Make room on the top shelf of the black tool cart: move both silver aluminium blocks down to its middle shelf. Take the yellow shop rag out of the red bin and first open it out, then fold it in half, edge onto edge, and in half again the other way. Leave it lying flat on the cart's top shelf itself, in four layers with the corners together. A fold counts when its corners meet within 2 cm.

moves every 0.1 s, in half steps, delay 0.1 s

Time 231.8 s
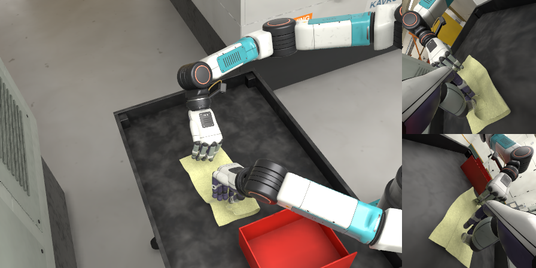C548 R487707416480597487542497410003t515535622i522556621m504550623r487548620l472550606e544669493 L500708383476597494538504407000t515463622i521450620m504451623r487453619l472450606e592668331

Rt500503500i500499500m500501500 Lt502479491i499509496
Rt501511497i499496499m500498499r500503500 Lt502479491i498510496
Rt502518493i499493497m500496498
R502496501498506499500t501511495i499497499m500500499r500503500l500504501 L500498500501500498500
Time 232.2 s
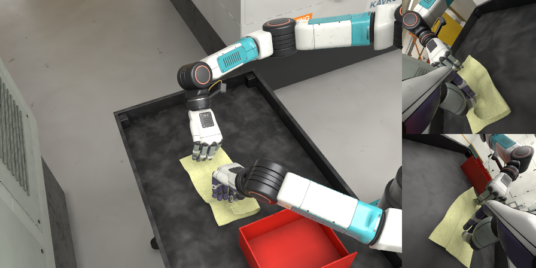C548 R487707416480597487542497409000t516542620i521553620m504549622r487552620l472553607e544669493 L500708383476597494538504407000t515462622i520450620m504451624r487453619l472450606e592668331

R502492501496516498500t500492500i500510502m500513501r500514501l497513501 L500496500
R503488504495526496500t500476503i500522503m499527502r500523501l500524500 L497492501502500496500
R503484504494534495500t500472503i500519502m500527501r500525500 L496490500503500495500
R504482502492540494500i500517500m500516499r500515499l501512499 L494490499503500495500
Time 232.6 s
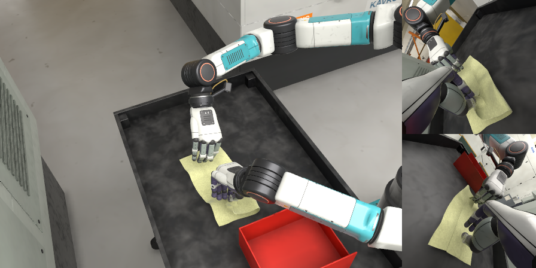C548 R487705416480597487525492403032t515525622i521571623m503572624r487573621l471574608e546669499 L500706383479598495538504407000t515462622i519450620m504451624r487453619l472450606e591667333

R505480503491546491500m501508499r500507499l501508499 L495490497503500495500
R505478504491548491500r500502499e515488543 L495490497503500495500
R505478504491548491500i500502500 L494488499504500493500
R504480500490550493500 L494488499502500492500
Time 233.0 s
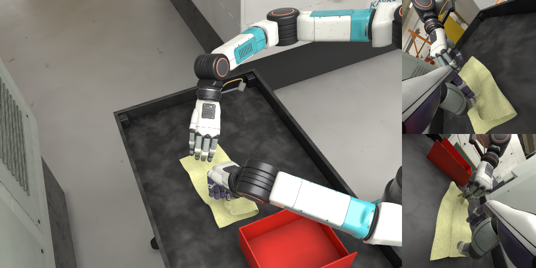C548 R488701417482598488488486402050t515515622i521579623m504580623r487580619l472582606e549667508 L498704383483599498538504407000t515462622i519450620m504451624r487453619l472450606e589666336

R506484496487550494500 L495490497501500494500
R507492490488550497500 L495492497503500495500
R509500482487550498500 L493492496503500495500
R511502477487550500500 L492494498503500495500
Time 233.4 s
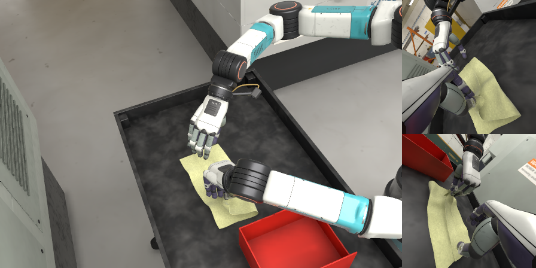C548 R489699415480597487452478415051t515515622i521580623m504580623r487580619l472582606e551667512 L497703382488599499538504408000t515462622i519450620m504451624r487453619l472450606e586664339

R512502475488550503500 L492494498503500495500
R510502474488550503500 L492494498501500494500
R508502475488548503500 L492494498500500496500
R508502479488544503500 L494494499502500496500
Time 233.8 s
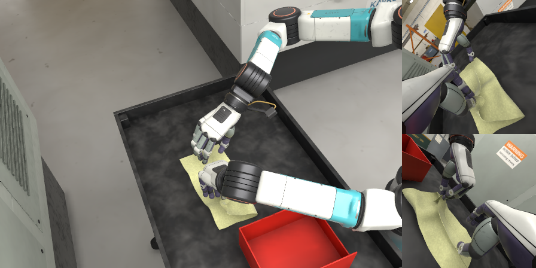C548 R491700409473595486425470441051t515515622i521580623m504580623r487580619l472582606e550672508 L495702382492600501538503408000t515462622i519450620m504451624r487453619l472450606e584661344

R507500481490538502500 L496494498502500496500
R505500485493530501500e491512469 L496496498502500496500
R506500487495524502500 L497496501
R504500493496516503500
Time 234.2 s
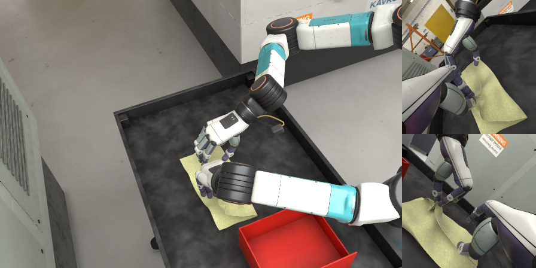C548 R492700406468594487414466463051t515515622i521580623m504580623r487580619l472582606e549676501 L494701382495600502538504408000t515462622i519450620m504451624r487453619l472450606e582660347

hold
hold
hold
hold
R504504497495502496500
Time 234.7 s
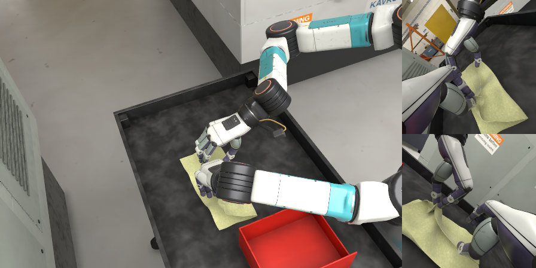C548 R492700406467594487413465466051t515515622i521580623m504580623r487580619l472582606e549676500 L494701382495600502538504408000t515462622i519450620m504451624r487453619l472450606e582660347

R506510492490504493500
R506516487486504493500 L500500500501500498500
R507518486484504492500
R507520486484506492500
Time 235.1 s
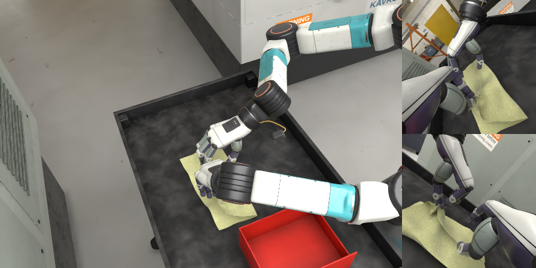C548 R493703403472594481410467471051t515515622i521580623m504580623r487580619l472582606e549680500 L494701382496600502538504408000t515462622i519450620m504451624r487453619l472450606e582660348

R507518486484506492500
R500516487487504494500
R490512488493502496500
R482508491
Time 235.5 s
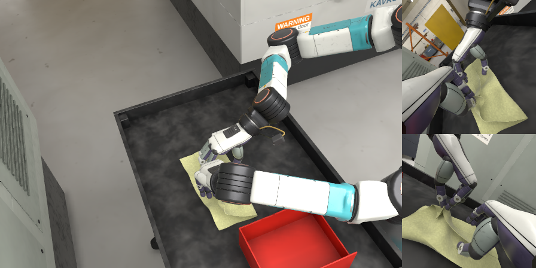C548 R494707400476593472408469477051t515515622i521580623m504580623r487580619l472582606e550683498 L494701382496600502538504408000t515462622i519450620m504451624r487453619l472450606e582660348

R477502493
R474498494
R476496495 L501498498
R477496498e493490492 L499500497499500502500
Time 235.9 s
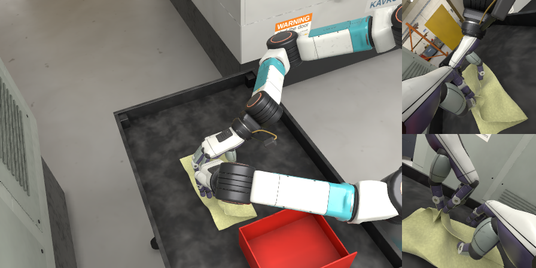C548 R488707398477593471407470478051t515515622i521580623m504580623r487580619l472582606e549683495 L494701382496600502538504408000t515462622i519450620m504451624r487453619l472450606e582660348

R477494502 L496500498498500504500
R477494506 L493504496497500505500
R478494509 L491504496496500507500
R479494512501502498500 L491506496496500507500
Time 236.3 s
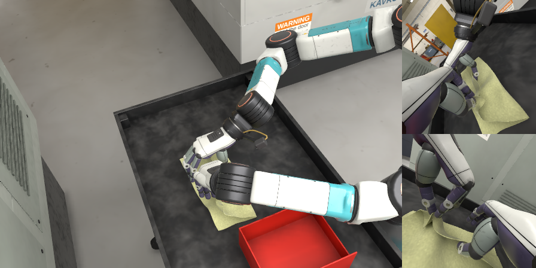C548 R483707399476593471407470478051t515515622i521580623m504580623r487580619l472582606e548681495 L493701381493600501538504408000t515462622i519450620m504451624r487453619l472450606e582660348

R480494514504502497500 L491508496496500507500
R480498514506500496500 L490510497497500505500
R481500515507500495500 L490510497497500505500
R484500514507502495500 L491510496497500505500
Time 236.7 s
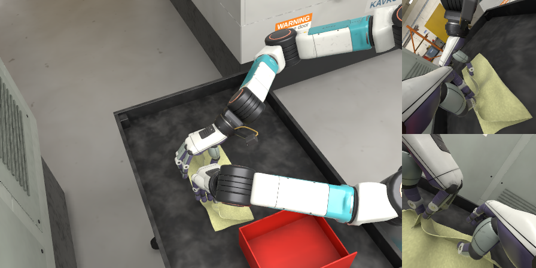C548 R478706402479594475406473477051t515515622i521580623m504580623r487580619l472582606e547679494 L490703380488599499538503407000t515462622i519450620m504451624r487453619l472450606e582661348

R487498514506502496500 L494510495497500505500
R494500508505502498500 L496506498
hold
hold
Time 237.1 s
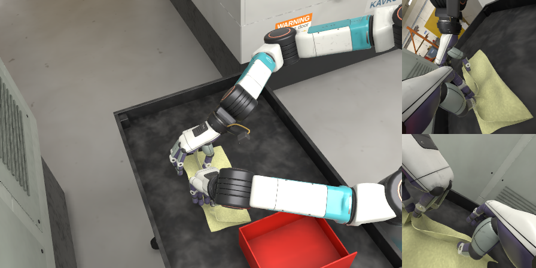C548 R476706405481596479405476478051t515515622i521580623m504580623r487580619l472582606e547678493 L489705379485599497538503407000t515462622i519450620m504451624r487453619l472450606e582662349

hold
hold
hold
hold
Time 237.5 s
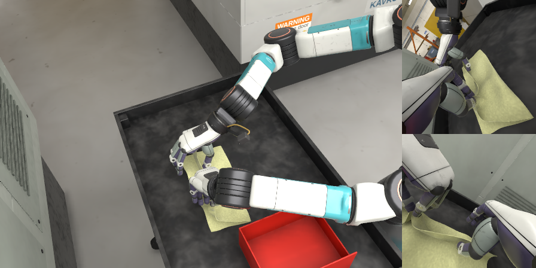C548 R476706405481596479405476478051t515515622i521580623m504580623r487580619l472582606e547678493 L489705380485599497538503407000t515462622i519450620m504451624r487453619l472450606e582662349

R492492494
R484488488
R480492481
R480500481 Lr500499500
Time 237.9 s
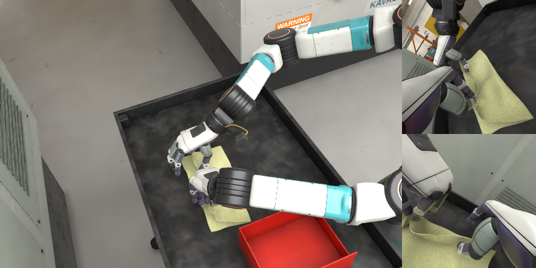C548 R473705403481596479405476478051t515515622i521580623m504580623r487580619l472582606e545677490 L489705379485599497538503407000t515462622i519450620m504451624r487453619l472450606e582662349

R481504484 Lt501488495i501502499m500500498r499493501l498494501
R485506486 Lt500505499i501490502m499487500r499482502l498483502
R491504491 Lt500517501i501479504m500478500r499473501l500476501
Lt500520501i501475503m500480500r500483499
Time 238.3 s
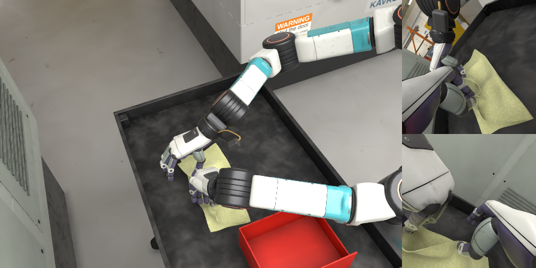C548 R470706399481596479405476478051t515515622i521580623m504580623r487580619l472582606e545677485 L489705379485599497538503407004t515463621i520445621m504444624r486441621l470440608e582662349

Lt500514501i501483501m500489499r502492499
Li500494500m500493499r501496499l501494499
Lt500501500
Lr500497499
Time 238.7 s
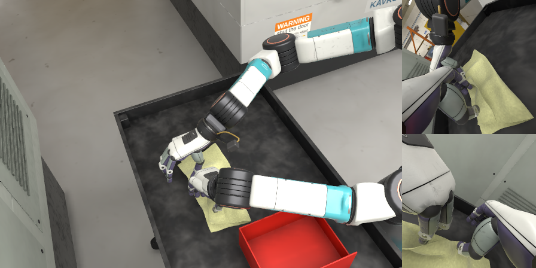C548 R469706399481596479405476478051t515515622i521580623m504580623r487580619l472582606e545677485 L489705379485599497538503407040t515480622i521424623m504427623r487426620l472424608e582662349

hold
L500496500
L500486500499500502500
L498472499499500506500
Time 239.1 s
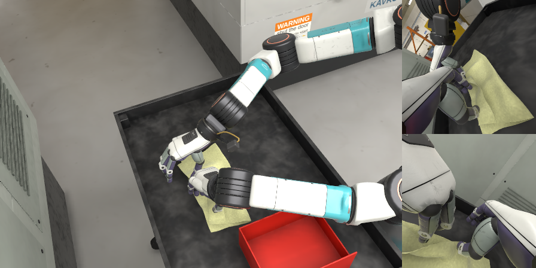C548 R469706399481596479405476478051t515515622i521580623m504580623r487580619l472582606e545677485 L489704380485599497538503407040t515480622i521425624m504425623r487424619l472422607e582661348

L498462495499498506500
L500456491497498505500
L507452481498500504500e512476475
L517452475498500504500e516476463
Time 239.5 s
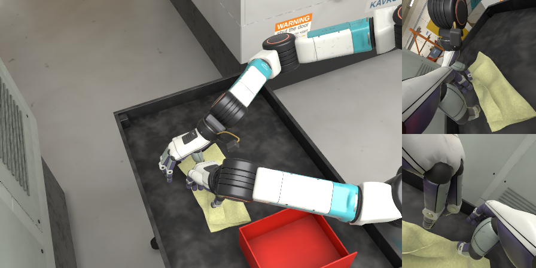C548 R469706399481596479405476478051t515515622i521580623m504580623r487580619l472582606e545677485 L489695377480598496538503408040t515480622i521425624m504425623r487424619l472422607e583658344

L519458474
L515466478
R500500500 L508480488
hold
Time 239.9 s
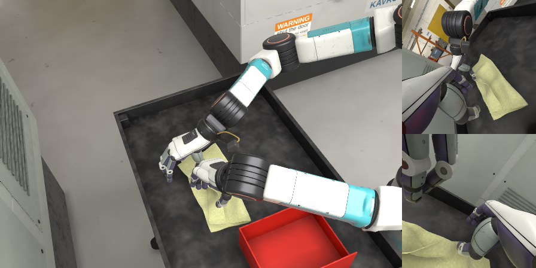C548 R469706399481596479405476478051t515515622i521580623m504580623r487580619l472582606e545677485 L492688373480598495538503408040t515480622i521425624m504425623r487424619l472422607e586655339

hold
hold
R499494506502498501500 L503500504504490502500l500501500
R497490512502494501500 L505502504506478501500t500502500i500497500m500497500r500498500l500498500
R494486517504492502500 L507506504507470499500
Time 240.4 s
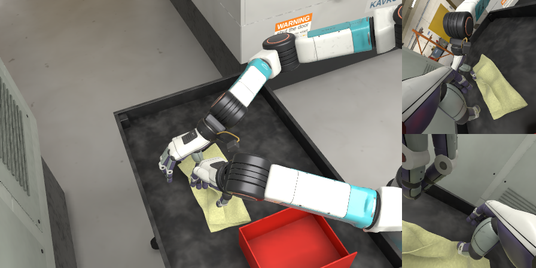C548 R469706400481596480406476476051t515515622i521580623m504580623r487580619l472582606e545676486 L492688373479598496543505410040t515480622i521425624m504425623r487424619l472423607e588656336

R492484521504492502500 L507508508509464500500m500498500
R491484522504492500500 L506508510511458501500
R493484523506490501500e497480519 L506508510513454500500e523500467
R496484522506488501500 L505512512513452502500
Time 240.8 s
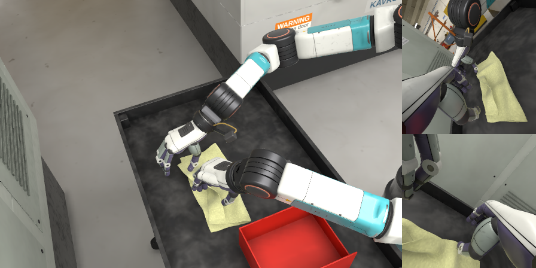C548 R467703404481597482408476469051t515515622i521580623m504580623r487580619l472582606e544673490 L493690375481598497568511427045t515482622i521422624m504422623r487422619l472420607e593658329

R496484522506488501500 L505512513513450502500
R497488519505490503500 L504512515512450503500
R498490517505490503500 L502514514512450503500
R500492513504488500500 L499516515511450505500
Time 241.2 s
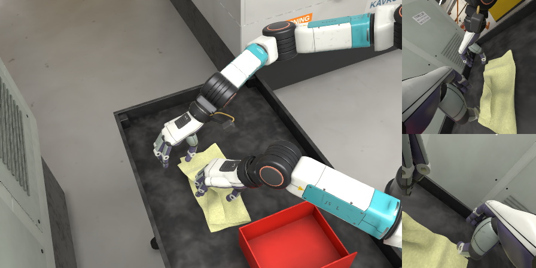C548 R466700409481597485411477461051t515515622i521580623m504580623r487580619l472582606e545671493 L494693378480598498589518459045t515482622i521422624m504422623r487422619l472420607e595658326

R501492512504488500500 L497518516510450507500
R501494512505488503500 L494516517510452507500
R502496510505488503500 L494516517508456506500
R503498508504490500500 L496516513506462505500
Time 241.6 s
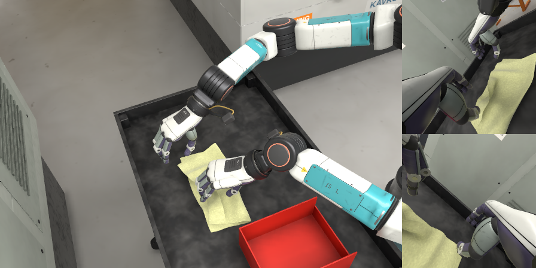C548 R466699411482597487416478451051t515515622i521580623m504580623r487580619l472582606e545669495 L493697381476597497597524495045t515482622i521422624m504422623r487422619l472420607e592662330

R504496506504492500500 L497518512505468504500
R502496505 L496526507504476502500e489512522
R501498503500498500500 L496532505504486502500
R501500503500498500500 L496532500
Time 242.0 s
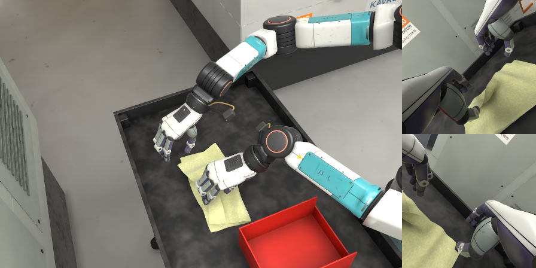C548 R467698413482598488418479447051t515515622i521580623m504580623r487580619l472582606e545668496 L492702383474597495595526517045t515482622i521422624m504422623r487422619l472420607e590666334

L496530500500498500500
L498516499
L502504501
hold
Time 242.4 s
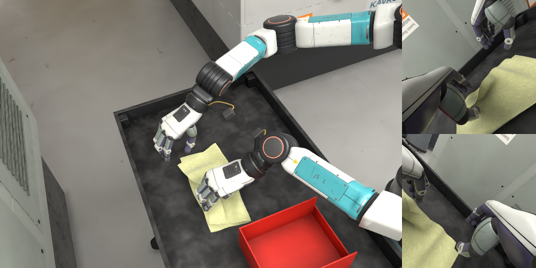C548 R467699413482598488419479446051t515515622i521580623m504580623r487580619l472582606e545668496 L491707383474597496595526519045t515482622i521422624m504422623r487422619l472420607e590668335

hold
L501500498t500497500i500494500m500502500r500501500l501502500
Lt500494500i500497500m500505500r500505500l501505501
L500500496i500497499m500505500
Lt500495500i500498499m500505500r500505500l500506501
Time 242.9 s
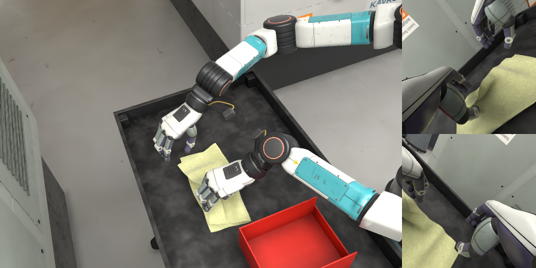C548 R467699413482598488419479446051t515515622i521580623m504580623r487580619l472582606e545668496 L491707383474596495595526519041t515478622i521419624m504426623r487425619l473424607e590669335

L499500497t500496500i500500499m500505500r500505500
L501502498t500496500i500504500m500505500r500504500l500504500
Lt500496500i500507500m500505500r500504500
L501500498t500496500i500507500m500505500r500504500l500502500
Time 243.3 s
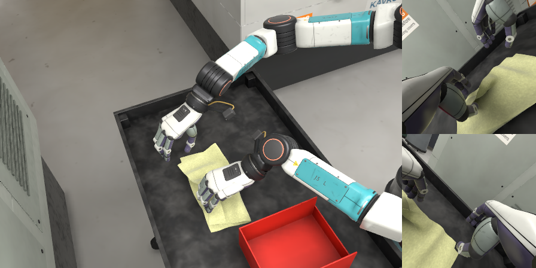C548 R467699413482598488419479446051t515515622i521580623m504580623r487580619l472582606e545668496 L491708382474597495595526519033t515473622i521420623m504432623r488431619l473429608e590669335

Lt500496500i500505500m500505500r500504500l500504500
Lt500496500i500504500m500505500r500504500l500505500
Lt500496500i500503500m500505500r500504500
Lt500496500i500504500m500505500r500504500l500504500
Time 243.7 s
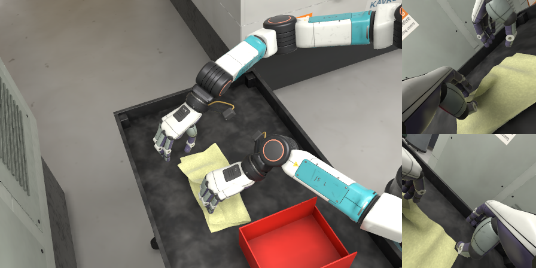C548 R467699413482598488419479446051t515515622i521580623m504580623r487580619l472582606e545668496 L491708382474597496595526519021t515469622i521427623m504438623r488436619l473434608e590669335

Lt500495500m500505500r500504500l500505500
Li500503500m500505500r500504500l500505500
Lt500496500i500503500m500505500r500504500l500506500
Lt500496500i500503500m500505500r500504500l500506499
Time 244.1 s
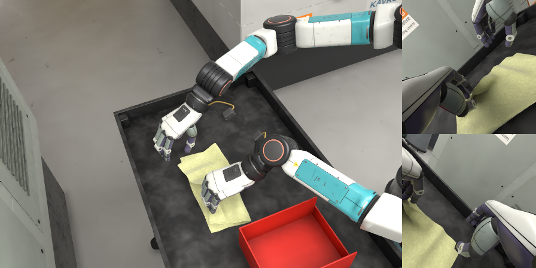C548 R467699413482598488419479446051t515515622i521580623m504580623r487580619l472582606e545668496 L491708382474597495595526519011t516464622i521431623m504444623r488441619l472439608e590669335

Lt499495500i500503500m500505500r500504500l500506499
Lt499495500i500503500m500506500r500505500
Lt500495500i500503500r500505500l500501500
Lt500494499i500504500m500504499r500505500
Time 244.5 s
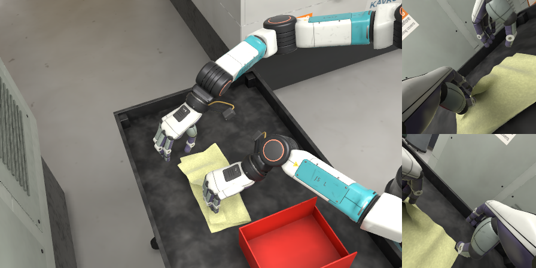C548 R467699413482598488419479446051t515515622i521580623m504580623r487580619l472582606e545668496 L491708382474596495595526519004t515460623i521434623m504449624r487446619l472446607e590669335

Lt500493499i500504500r500505500
Lt499493499i500505500l500504499
Li500505499
Li500505499l500504499
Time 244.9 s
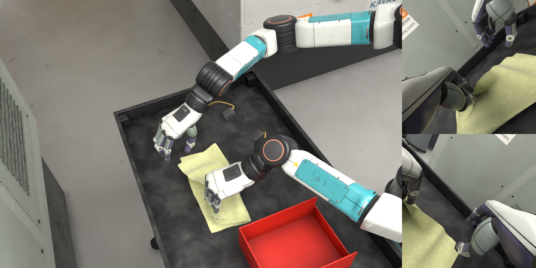C548 R467699413482598488419479446051t515515622i521580623m504580623r487580619l472582606e545668496 L491708382474596495595526519000t516456623i521438623m504451624r487452619l472448607e590669335

Li500505499
Li500502499
Li500503499
Li500501500
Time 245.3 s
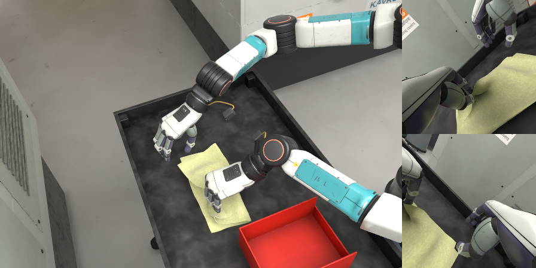C548 R467699413482598488419479446051t515515622i521580623m504580623r487580619l472582606e545668496 L491708382474596495595526519000t515456623i521440622m503451624r487452619l472450606e590669335

Li500499500
hold
Li500502499
Li500505499
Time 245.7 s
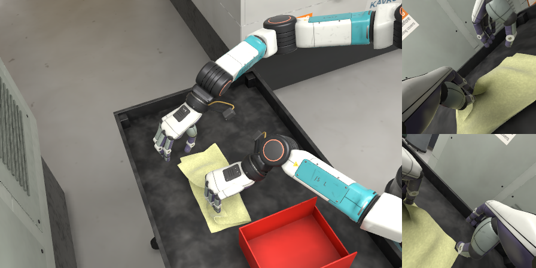C548 R467699413482598488419479446051t515515622i521580623m504580623r487580619l472582606e545668496 L491708382474596495595526519000t515455623i521440622m503450624r487452619l472450606e590669335

Li500502499
Li500500501
L500498500
L500492500499500497500
L502484501501498494500i500502499
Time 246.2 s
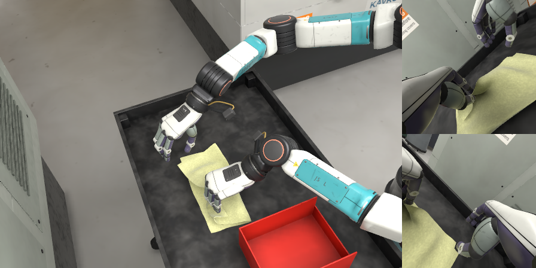C548 R467699413482598488419479446051t515515622i521580623m504580623r487580619l472582606e545668496 L491707382475597495595525519000t515455623i521440622m503450624r487452619l472450606e590668335

L503476499501498489500i500505499
L503472499502498487500i500501500
L503468499503496486500
L504468497503494484500i500502499
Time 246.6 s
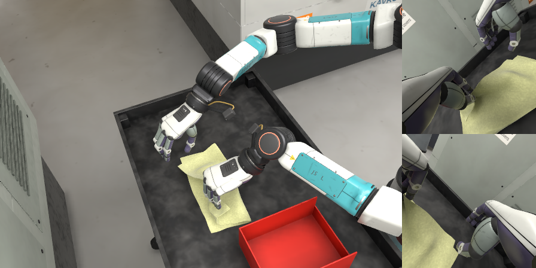C548 R467699413482598488419479446051t515515622i521580623m504580623r487580619l472582606e545668496 L491702381484599496596516522000t515455623i521440622m503450624r487452619l472450606e588664337

L504472497503494484500i500505499
L504476497503494486500i500503499
L503482499501496489500i499500500e494478508
L503486499501498494500i499502499
